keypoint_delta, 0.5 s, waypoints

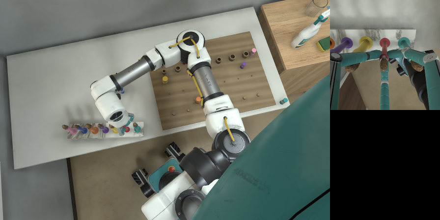R -187 1086 213, -1 100 -3, 88 -1 -47, 9, tips 0 -13 198, 10 5 197, -8 4 197. Base. Camera 1212, 0 97 26, 100 0 0

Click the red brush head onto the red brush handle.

R500492500468499517531499484t500533485i466474478m533474479 B500500500
